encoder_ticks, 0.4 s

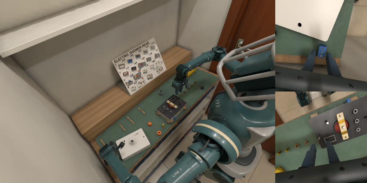R joints 92 29 -90 108 -88 90 -93, 407 -72 159, 0 1 -100, 14 99 1, 28. L joints 77 86 -93 85 -89 74 -101, 379 564 54, 0 0 -100, -99 16 0, 28. Torso joints 379. Base. Camera 48 534 936, 56 -38 -74, -66 -74 -13
3096,2384,1022,3281,1046,3069,991,28,2925,3026,990,3010,1032,2890,902,28,379,0,0,2048

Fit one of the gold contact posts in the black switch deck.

3083,2622,1024,3329,1035,3074,940,28,2922,3025,988,3009,1032,2886,902,28,381,0,0,2048
